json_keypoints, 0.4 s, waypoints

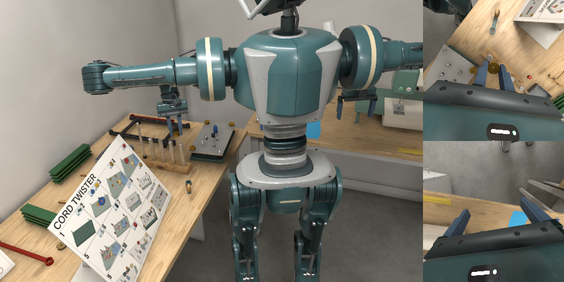R 273 -332 166, 0 0 -100, 0 100 0, 110. L 225 363 178, -24 -3 -97, -15 99 0, 24. Base. Camera -903 210 869, 84 2 -55, -3 -100 -7
{"right": {"points": [273.1, -332.2, 285.9, 273.2, -397.1, 165.9, 273.3, -267.1, 166.0]}, "left": {"points": [253.5, 366.7, 294.6, 221.7, 384.2, 178.1, 228.3, 340.8, 178.1]}, "base": [0.0, 0.0, 0.000]}

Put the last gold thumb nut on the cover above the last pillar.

{"left": {"points": [282.4, 261.3, 263.6, 248.6, 269.8, 147.0, 262.5, 231.9, 147.2]}, "base": [0.1, 0.0, 0.000]}
